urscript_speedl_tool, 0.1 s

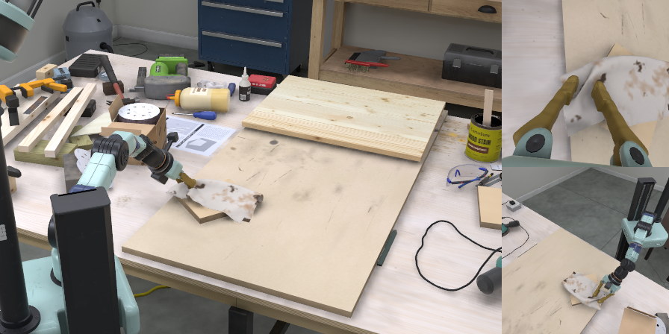R -159 1016 1763, 45 73 52, 76 -1 -65, 24. Camera 1077, 1 48 88, 100 -2 0

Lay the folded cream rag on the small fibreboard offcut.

speedl(in_tool([0.000, 0.000, 0.000, 0.00, 0.00, 0.00]), a=5)
rq_move(179)
